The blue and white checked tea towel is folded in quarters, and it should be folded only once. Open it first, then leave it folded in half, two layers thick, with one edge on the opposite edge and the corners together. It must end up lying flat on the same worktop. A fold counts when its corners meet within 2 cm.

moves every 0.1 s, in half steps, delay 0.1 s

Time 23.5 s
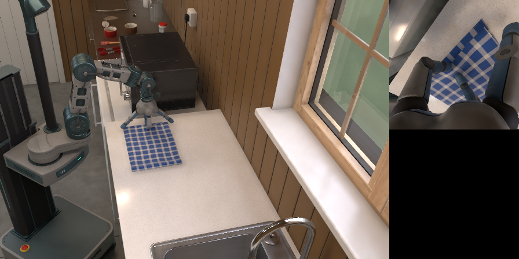C538 R455812646500600500525500403012t500482654i620500641m500513652r379500641e392721624

Rt500492505i505500496m500514507r495500496
Rt500490505m500517508
hold
hold
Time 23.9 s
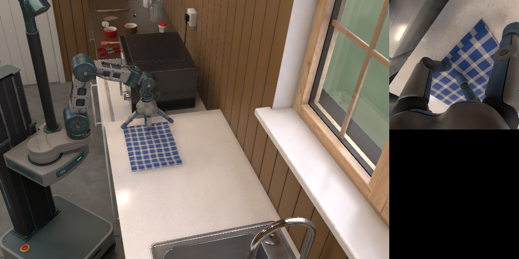C538 R455812646500600500525500403024t500478657i623500639m500520656r378500640e392721624

hold
R500496500t500498501
R500492500
R500486500500498500500
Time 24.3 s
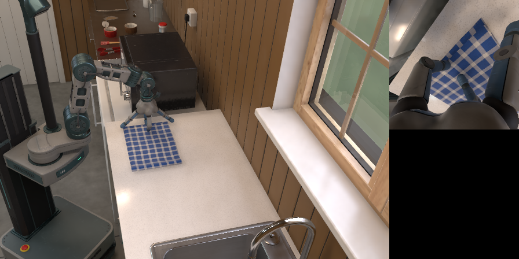C538 R455812646500600500525500403029t500475658i624500638m500524657r376500638e392721624

R498482501500494500500t500494500m500507500
R497480499500488500500
R496480500498484501500
R496484500498480501500t500492500m500509500
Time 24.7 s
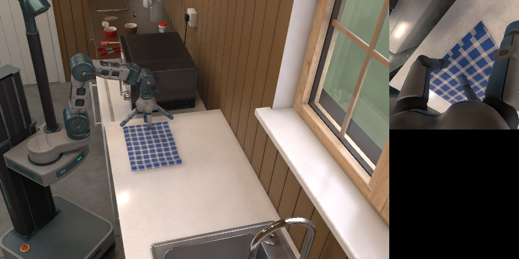C538 R455808646500600500531500405040t500470658i624500638m500529657r376500638e391720623

R496488500498478501500t500495500m500506500
R495494498498476501500t500489500m500512500
R495498498498474501500t500496500m500505500
R493500498499470503500t500488500m500513500
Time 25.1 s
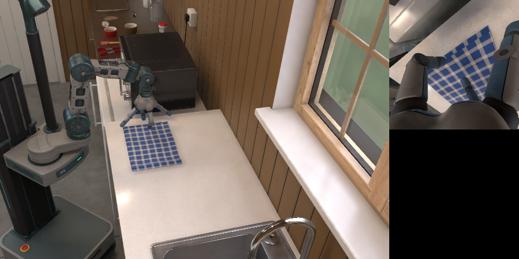C538 R454806646499600499547499412059t500461658i624500638m500539657r376500638e390720622

R493500498497468503500t500495500m500505500
R494500500496466501500t500486500m500514500
R494500500498464501500t500496500m500505500
R493500498498464501500t500486500m500515500
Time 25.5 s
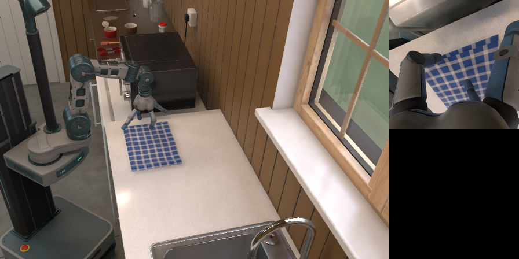C538 R452806646499600497569498428084t500448658i624500638m500551658r376500638e389720622

R493500498498464501500t500496500m500505500
R491500499496462501500t500485500m500515500
R491500499496460501500t500495500m500505500
R493500498498462501500t500485499m500516500
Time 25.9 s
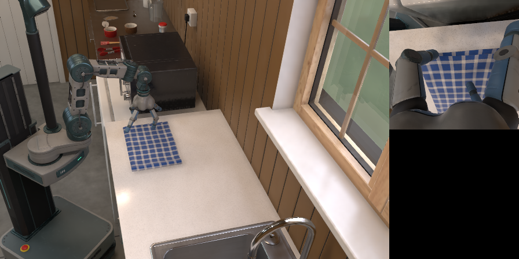C538 R451806646499600494587498450107t500436658i624500638m500563658r376500638e389720620

R493500498498462501500t500495499m500507499
R491498499496462501500t500485499m500517499
R491500499496462501500t500494500m500506500
R493500498496466501500t500485500m500516500
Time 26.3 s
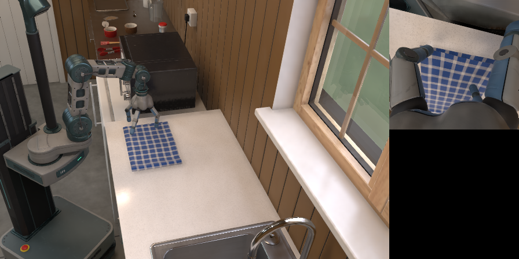C538 R449806646500600492596498473131t500425657i624500638m500575657r376500638e388720619

R493500498498466501500t500496500m500505500
R493500498499468503500t500486500m500515500
R493502498499470503500t500491500
R494506500498472501500t500491500
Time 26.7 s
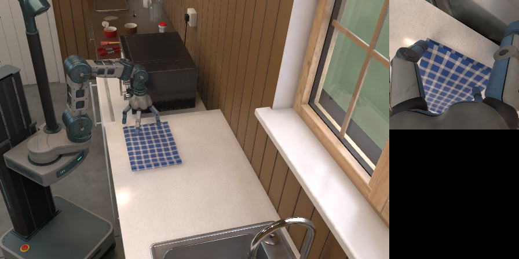C538 R448806645501600491600499500160t500409658i624500638m500590658r376500638e387719618

R494508500498474501500
R493508498498476501500t500499500
R496508500498480501500
R497506499498482501500
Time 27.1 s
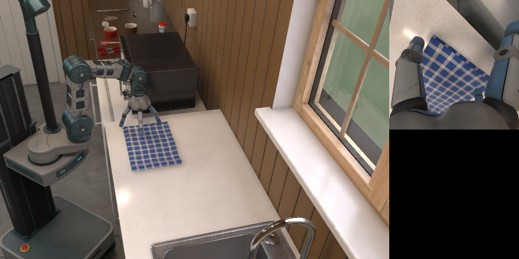C538 R446808645502600490599499517160t500406658i624500638m500593658r376500638e387719617

R497504499498486501500
R497502499500492500500
hold
hold
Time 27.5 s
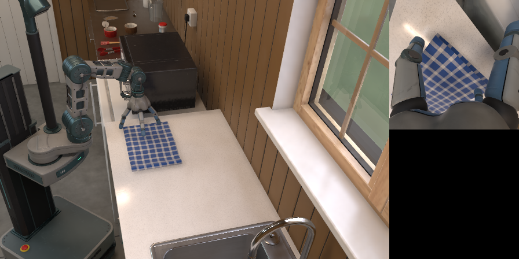C538 R446808645503599490597500525160t500407658i624500638m500593658r376500638e386719617

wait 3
R497502499
R496504500
R494506502
R494508502
R496510501
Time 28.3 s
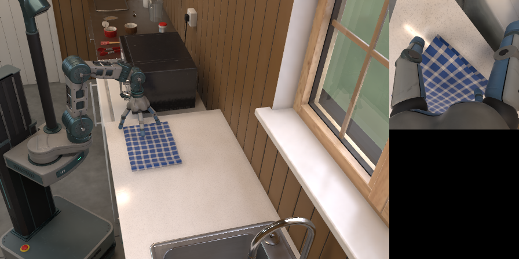C538 R445809645503599490597500525160t500407658i624500638m500593658r376500638e386719617

R496510500
R497508499
R498508501
R500506500
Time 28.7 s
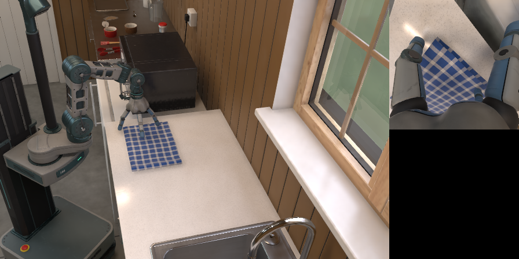C538 R444811645503599490597500525160t500407658i624500638m500593658r376500638e386719617

R500504500
hold
hold
hold
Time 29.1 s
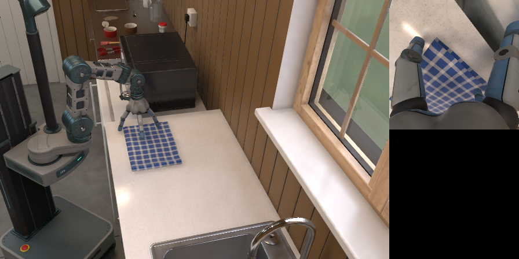C538 R444812645503599490597500525160t500407658i624500638m500593658r376500638e387719617

R502502499t500502501m500496502
R503502501499500498500t500507502i498500502m500489503r502500502
R505500502t500503501i499500500m500495502r500500499
R504500500t500509502i497500502m500486504r503500502
R504502500t500501498i501500499m500500498r499500499
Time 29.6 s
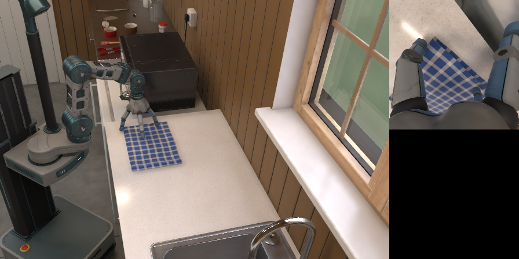C538 R445812646504599490597499525158t500411659i623500639m500588660r377500639e387719617

R504502500
R503500501t500499498m500502497
R504500500t500503500m500498499
R504500500t500501500m500499500
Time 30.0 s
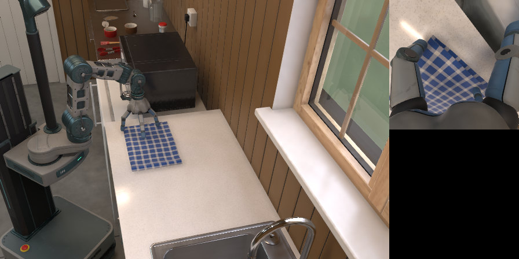C538 R446812646504599490597499525155t500414658i624500638m500587658r376500638e387719618

R504500500t500510502i496500504m500485503r504500504
R504498500t500520503i493500506m500469504r507500506
R504498500t500529502m500456501
R504500500501500502500t500525500i493500505m500462498r507500505
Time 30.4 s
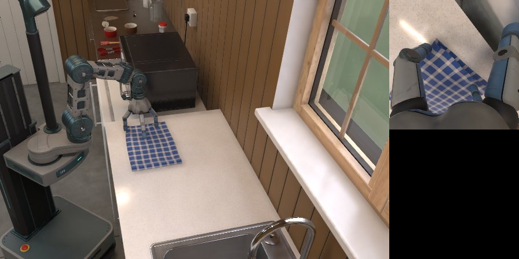C538 R447812646504599490597499525110t500433661i619500643m500562661r381500643e388720618

R504502500t500517497i493500505m500475495r507500505
R504502500t500525493i493500505m500475490r507500505
R504500500t500522494i493500505m500483493r507500505
R503500501t500514497i493500505m500493497r507500505
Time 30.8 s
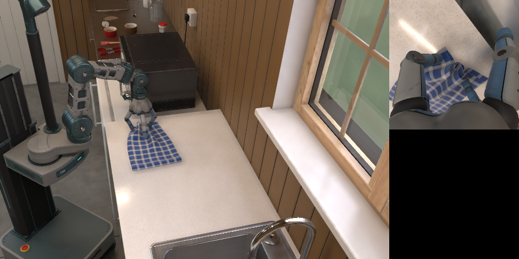C538 R448812646503599490597500525048t500463655i611500648m500530653r389500648e389720619

Rt500504501i493500504m500501502r507500504
Ri493500504m500504503r507500504
Rt500499502i497500502m500504503r503500502
Rt500500501i502500499r498500499
